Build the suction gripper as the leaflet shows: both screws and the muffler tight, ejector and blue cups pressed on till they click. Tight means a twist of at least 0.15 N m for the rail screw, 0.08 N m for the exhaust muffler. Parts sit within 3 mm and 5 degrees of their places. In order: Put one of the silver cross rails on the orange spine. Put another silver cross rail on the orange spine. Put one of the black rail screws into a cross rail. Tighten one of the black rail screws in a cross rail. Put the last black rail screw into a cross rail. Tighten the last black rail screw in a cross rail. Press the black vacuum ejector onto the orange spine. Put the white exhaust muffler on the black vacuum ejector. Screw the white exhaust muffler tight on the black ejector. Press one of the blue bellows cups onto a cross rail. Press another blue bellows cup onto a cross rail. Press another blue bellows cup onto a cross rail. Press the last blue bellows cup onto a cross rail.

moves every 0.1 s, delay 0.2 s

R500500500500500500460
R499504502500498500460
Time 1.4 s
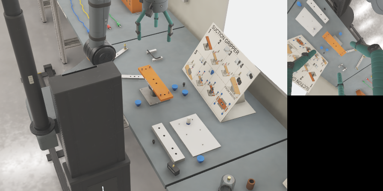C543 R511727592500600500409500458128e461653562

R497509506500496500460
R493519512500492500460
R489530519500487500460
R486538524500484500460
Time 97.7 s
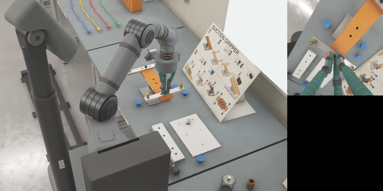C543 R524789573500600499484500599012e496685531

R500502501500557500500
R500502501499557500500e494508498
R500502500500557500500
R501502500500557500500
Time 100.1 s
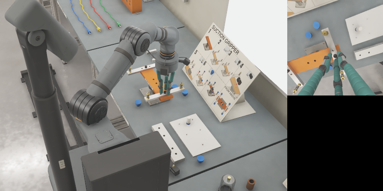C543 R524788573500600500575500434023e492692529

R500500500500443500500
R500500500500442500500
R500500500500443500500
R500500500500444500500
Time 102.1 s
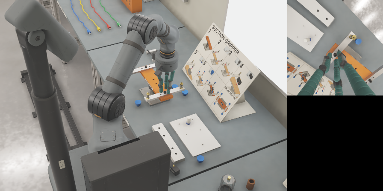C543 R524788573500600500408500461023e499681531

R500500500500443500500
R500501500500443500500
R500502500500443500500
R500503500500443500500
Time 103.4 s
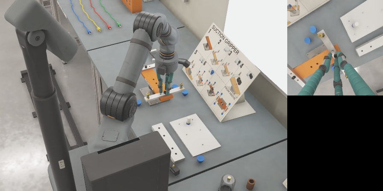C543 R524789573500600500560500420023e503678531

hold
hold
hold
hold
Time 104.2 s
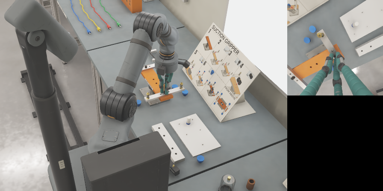C543 R524789573500600500560500420011e503679532

R500500501500545500500
R500500501500555500500
R500500501500557500500
R500500501501558500500
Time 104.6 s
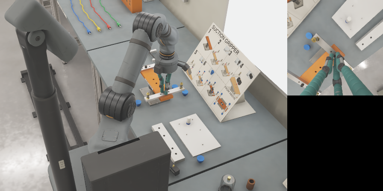C543 R524789573500600500529500404010e503679532

R500500501501558500500
R500500501500557500500
R500500501500557500500e493506500
R500500501501557500500
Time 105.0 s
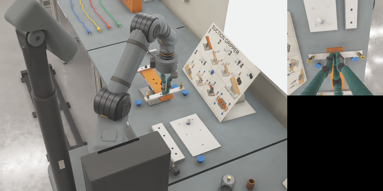C543 R524789573500600500444500417010e501680532

R500500501501557500500
R500500501501557500500
R500501501501557500500
R500501501500557500500
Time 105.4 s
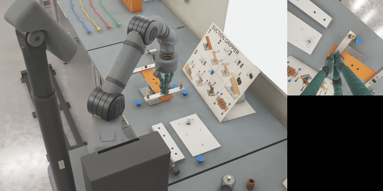C543 R524789573500600500401500489010e499682532

R500501501500557500500
R500501501501557500500
R500501500501556500500
R500501501500556500500
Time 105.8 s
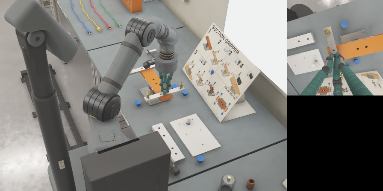C543 R524790573500600500428500569010e497684531

R500501501500557500500
R500501501501558500500
R500501501501557500500
R500501501500557500500
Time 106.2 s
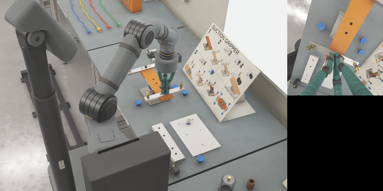C543 R524789573500600499506501600010e495686531

R500501501500557500500
R500501501500557500500
R500501500500558500500
R500501500500557500500
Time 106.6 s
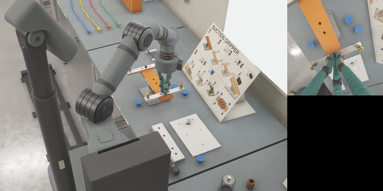C543 R524789573500600500580500560010e494688530

R500501500500557500500
R500501500500557500500e496508498
R500501500500553500500
R500501500500533500500
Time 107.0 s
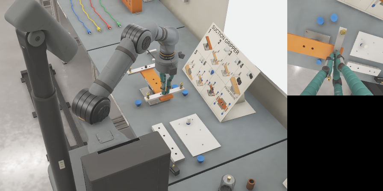C543 R524790573500600500597500477010e493690530

R500501500500512500500
hold
hold
R500501500500500500513
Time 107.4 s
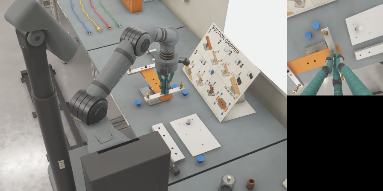C543 R524789573500600500573500432010e492692529

hold
hold
hold
hold
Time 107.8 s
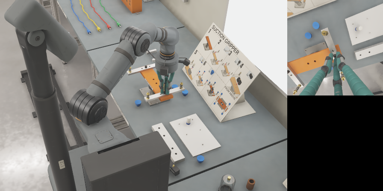C543 R524789573500600500573500431017e492692529

hold
hold
R500498501
R500494501500495499500
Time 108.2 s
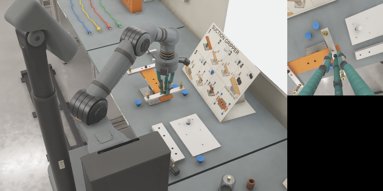C543 R524789573500600500573500431022e492692529

R500495501500475499500
R500498500500453500500
R501499500500444500500
R501500500500442500500
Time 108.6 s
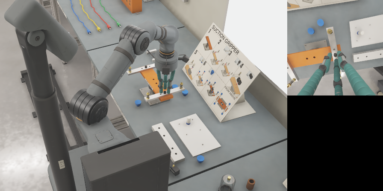C543 R524788573500600500588500453023e492691529

R500500500500442500500
R499500500500443500500
R500500500500443500500
R500500500500442500500
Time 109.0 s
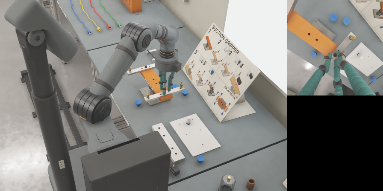C543 R524788573500600500592500538023e493688530

R500500500500443500500
R500500500500443500500
R500499500500442500500
R500500500500442500500
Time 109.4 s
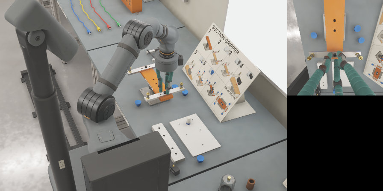C543 R524788573500600500529500596023e494686530

R500500500500442500500
R500500500499443500500
R500500500499443500500
R500500500500443501500
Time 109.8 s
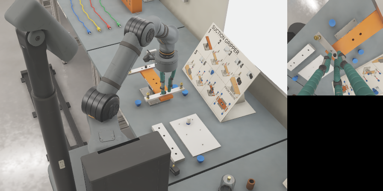C543 R524788573500600500444500583023e496683531

R500500500500443501500
R501500500500442500500e502499500
R500501500500442500500
R499502500500442500500
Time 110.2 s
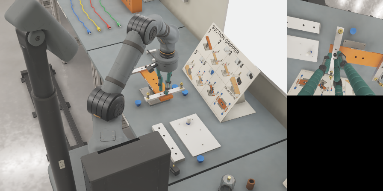C543 R524788573500600500400500510023e498681531

R500503500500443500500
R501503500500447500500
R500502500500467500500
R500500500500489500500
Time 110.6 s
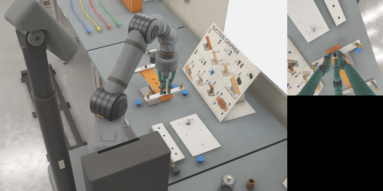C543 R524789573500600500429500429023e500681531

hold
hold
R500502500
R500503500500500500477
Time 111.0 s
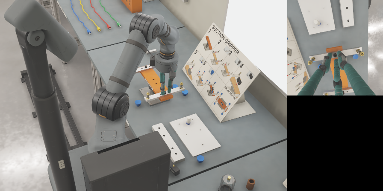C543 R524789573500600500444500417023e500680532

hold
hold
hold
hold
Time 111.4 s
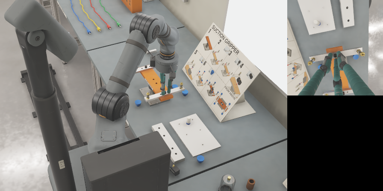C543 R524789573500600500444500417016e501681532

hold
hold
hold
R500500501500504500500
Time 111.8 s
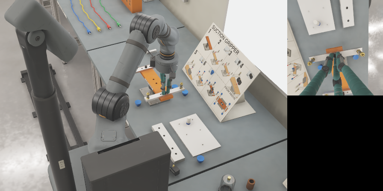C543 R524790573500600500444500417012e501681532

R500500501500524500500
R500500501500545500500
R500500501500553500500
R500501501501555499500
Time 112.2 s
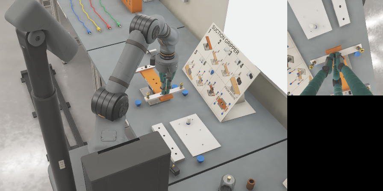C543 R524790573500600500425499433010e500681532

R500501501501555499500
R500501501501556500500
R500501501500555500500
R500501501500556500500
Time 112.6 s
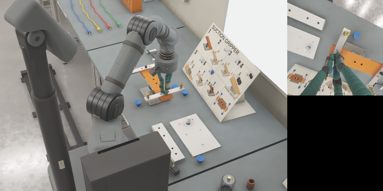C543 R524790573500600500401500510010e498682532

R500501501501556500500
R500501500501557500500
R500502500500557500500
R500502500500556501500
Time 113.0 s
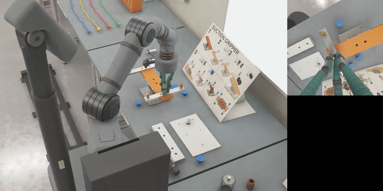C543 R524789573500600500441500581012e497684531

R500502500500556500500
R500502501500556500500
R500502501500556500500
R500502501501553499500
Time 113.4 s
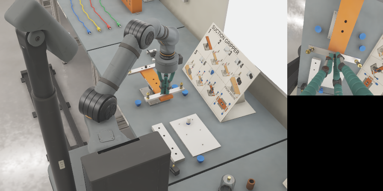C543 R524789573500600500521501598012e496686531

R500502500501534499500
hold
hold
hold
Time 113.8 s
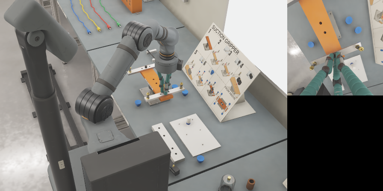C543 R524790573500600501573499569010e494687530

R500502501500520500500
R500502501500537500500
R500502500500528501500
hold
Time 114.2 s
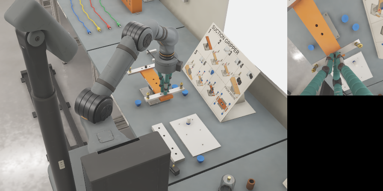C543 R524790573500600500585499553011e494688530

R500502500500503500500
hold
hold
R500502501499500500510
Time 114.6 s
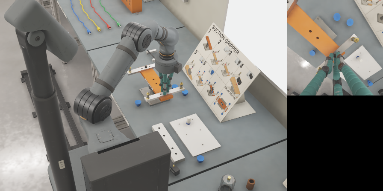C543 R524789573500600501592499538011e493688530

hold
hold
hold
R500503500
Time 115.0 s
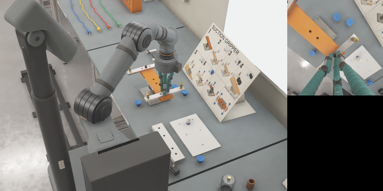C543 R524789573501600500593499538020e493688530

hold
hold
R500495500
R500488498
R501486487500499501500e496491488
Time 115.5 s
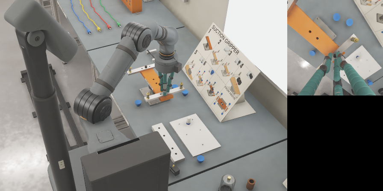C543 R524789573501600500593499538021e493688530

R501489473500498501530e495488481
R501493457500498500500e495481474
R503496446500497500500
R503498440499497500500
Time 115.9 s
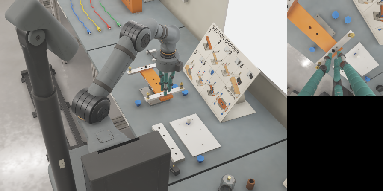C543 R524784567500600500592500539022e492684525

R503499438499497500500
R502500439499497500500
R503501439498497500500
R503502439498497500500
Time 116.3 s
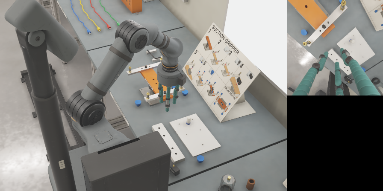C543 R526783542500600501590499543052e490675510

R503502439499497501500
R503504439499497501500
R503507440498497500500
R503512441498497500500
